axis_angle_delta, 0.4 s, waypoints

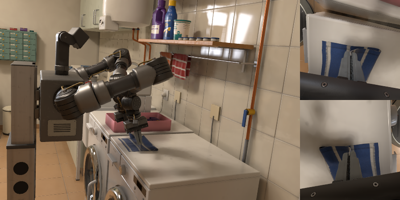R 427 -101 898, 28 0 -96, -96 0 -28, 3. L 423 83 898, 28 0 -96, 96 0 28, 2. Base. Camera -55 -1429 1375, 36 92 -18, 93 -35 8

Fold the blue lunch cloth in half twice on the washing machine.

right position: -1.8 0.0 -1.6; rotation: -0.04 -1.00 0.01 3.4; gripper: 0.6
left position: -1.9 0.0 -1.7; rotation: 0.01 -1.00 0.01 3.2; gripper: 0.0
base: 0.0 0.0 0.0
